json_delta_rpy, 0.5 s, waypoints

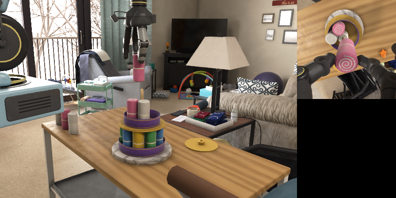R 546 -56 381, 1 0 -100, 56 83 0, 38, tips 0 -32 176, 30 94 176, 0 29 178, -30 95 177. Camera -226 -736 473, 75 61 -24, 64 -77 1

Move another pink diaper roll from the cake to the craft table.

{"arm": {"position": {"x": -46.3, "y": 170.9, "z": -81.6}, "rotation": {"roll": 0.4, "pitch": 0.1, "yaw": -18.3}, "grip": 0.15, "thumb": {"thumb_x": 0.0, "thumb_y": 9.3, "thumb_z": -2.1}, "index": {"index_x": 0.0, "index_y": -0.1, "index_z": 0.0}, "middle": {"middle_x": 0.0, "middle_y": -14.7, "middle_z": -4.0}, "ring": {"ring_x": 0.0, "ring_y": -0.4, "ring_z": 0.2}}}
